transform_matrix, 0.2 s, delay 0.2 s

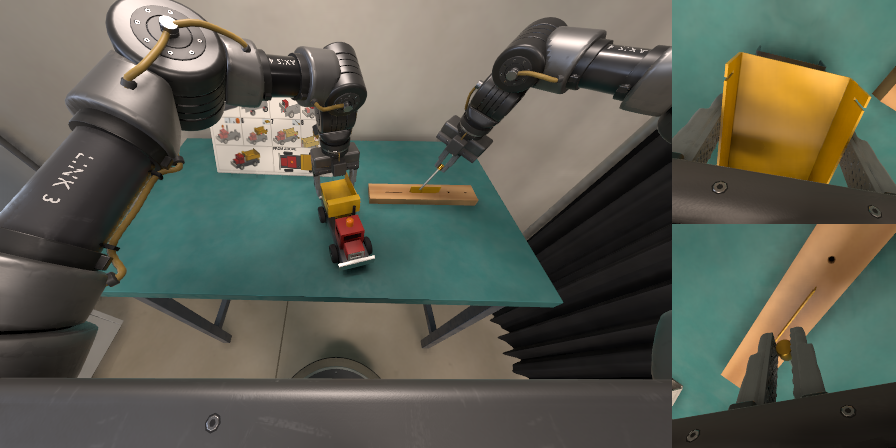R 648 -300 136, 22 10 -97, -68 -70 -23, 13. L 586 3 105, 0 0 -100, 27 -96 0, 83. Base. Head 0 52. Camera 126 0 531, 62 0 -79, 0 -100 0
right matrix: 0.704 -0.676 0.219 0.648 -0.706 -0.701 0.103 -0.300 0.084 -0.227 -0.970 0.136; gripper: 0.013
left matrix: 0.963 0.271 0.001 0.586 0.271 -0.963 -0.002 0.003 0.000 0.003 -1.000 0.105; gripper: 0.083
base: 0.000 0.000 0.000
head: 0.002 0.906

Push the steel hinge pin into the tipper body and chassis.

right matrix: 0.586 -0.809 0.050 0.647 -0.788 -0.555 0.268 -0.254 -0.189 -0.197 -0.962 0.127; gripper: 0.000
left matrix: 0.963 0.271 -0.001 0.586 0.271 -0.963 -0.003 0.003 -0.001 0.003 -1.000 0.106; gripper: 0.073
